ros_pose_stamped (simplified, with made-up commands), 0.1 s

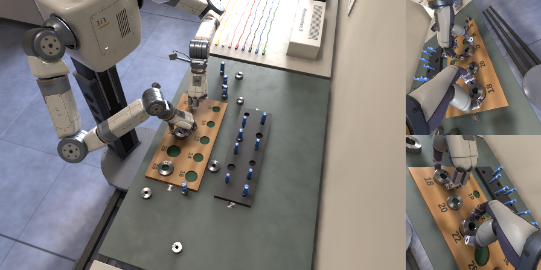R 430 -33 39, -6 -9 -99, 64 76 -11, 46, tips 15 14 124, 24 75 126, 6 75 125, -10 42 56, -22 42 51. L 374 116 40, -6 9 -99, -53 84 11, 38, tips 15 -19 124, 24 -72 125, 6 -71 125, -10 -43 56, -22 -42 51. Camera 921 -539 1009, -35 46 -82, 80 61 0
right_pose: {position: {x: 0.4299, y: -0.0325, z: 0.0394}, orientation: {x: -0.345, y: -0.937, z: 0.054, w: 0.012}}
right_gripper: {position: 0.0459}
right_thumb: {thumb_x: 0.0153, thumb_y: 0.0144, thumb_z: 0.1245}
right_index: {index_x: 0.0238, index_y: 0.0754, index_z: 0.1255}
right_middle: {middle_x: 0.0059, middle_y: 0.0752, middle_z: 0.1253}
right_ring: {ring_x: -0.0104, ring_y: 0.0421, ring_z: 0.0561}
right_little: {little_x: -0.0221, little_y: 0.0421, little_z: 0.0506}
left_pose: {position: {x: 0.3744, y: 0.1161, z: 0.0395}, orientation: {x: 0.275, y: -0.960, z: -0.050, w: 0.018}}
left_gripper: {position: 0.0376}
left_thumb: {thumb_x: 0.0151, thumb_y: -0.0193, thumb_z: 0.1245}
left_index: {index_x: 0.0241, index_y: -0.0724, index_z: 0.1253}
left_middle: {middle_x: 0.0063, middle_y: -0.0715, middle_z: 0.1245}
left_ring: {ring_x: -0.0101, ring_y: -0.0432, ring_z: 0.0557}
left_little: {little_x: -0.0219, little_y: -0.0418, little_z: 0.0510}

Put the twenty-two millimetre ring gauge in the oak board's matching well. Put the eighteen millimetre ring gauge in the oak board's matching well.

right_pose: {position: {x: 0.4289, y: -0.0342, z: 0.0362}, orientation: {x: -0.346, y: -0.938, z: 0.016, w: -0.003}}
right_gripper: {position: 0.0310}
right_thumb: {thumb_x: 0.0160, thumb_y: 0.0368, thumb_z: 0.1206}
right_index: {index_x: 0.0225, index_y: 0.0645, index_z: 0.1236}
right_middle: {middle_x: 0.0058, middle_y: 0.0667, middle_z: 0.1232}
right_ring: {ring_x: -0.0105, ring_y: 0.0422, ring_z: 0.0560}
right_little: {little_x: -0.0215, little_y: 0.0413, little_z: 0.0509}
left_pose: {position: {x: 0.3731, y: 0.1185, z: 0.0362}, orientation: {x: 0.275, y: -0.961, z: -0.009, w: 0.004}}
left_gripper: {position: 0.0227}
left_thumb: {thumb_x: 0.0170, thumb_y: -0.0396, thumb_z: 0.1202}
left_index: {index_x: 0.0228, index_y: -0.0622, index_z: 0.1232}
left_middle: {middle_x: 0.0061, middle_y: -0.0633, middle_z: 0.1219}
left_ring: {ring_x: -0.0102, ring_y: -0.0435, ring_z: 0.0554}
left_little: {little_x: -0.0214, little_y: -0.0416, little_z: 0.0515}
